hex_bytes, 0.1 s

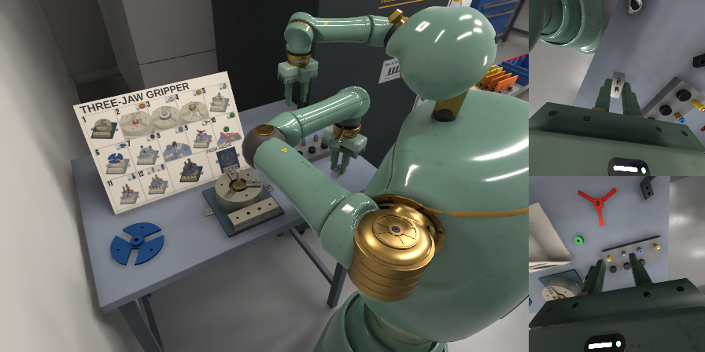R 98 512 931, 0 100 0, 89 0 45, 43. L 214 619 729, 0 100 -1, -73 0 69, 19. Base. Camera 685, 0 67 75, 100 0 0

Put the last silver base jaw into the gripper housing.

8008008008008008009CA8018077FA800800800FF3800800800
